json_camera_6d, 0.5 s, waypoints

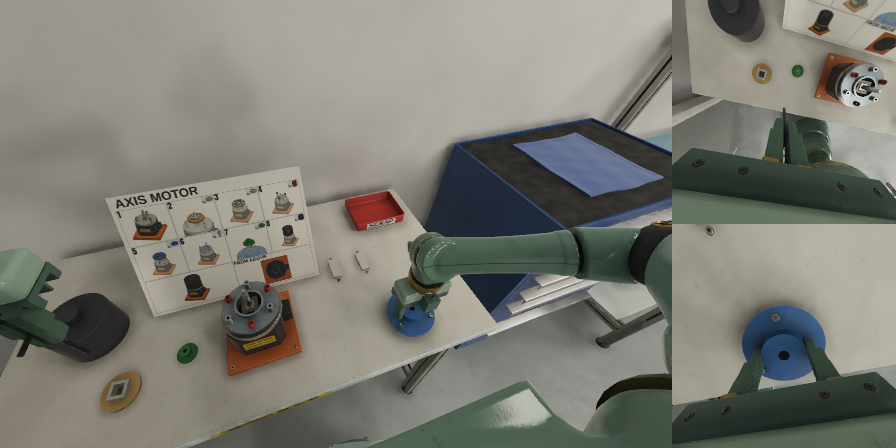R 181 203 625, 0 69 72, 95 -22 21, 56. L -347 131 315, 0 69 72, 95 -22 21, 4. Base. Camera 629, 0 -70 -72
{"right": {"position": [0.181, 0.203, 0.625], "rotation": [-0.307, -0.686, 0.659, 0.952, -0.224, 0.209], "gripper": 0.056}, "left": {"position": [-0.347, 0.131, 0.315], "rotation": [-0.305, -0.689, 0.657, 0.952, -0.220, 0.212], "gripper": 0.004}, "base": [0.000, 0.000, 0.000]}

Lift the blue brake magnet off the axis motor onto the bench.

{"right": {"position": [0.181, 0.200, 0.622], "rotation": [-0.307, -0.687, 0.659, 0.952, -0.224, 0.210], "gripper": 0.046}, "left": {"position": [-0.348, 0.131, 0.315], "rotation": [-0.305, -0.689, 0.657, 0.952, -0.220, 0.212], "gripper": 0.000}, "base": [0.000, -0.001, 0.000]}
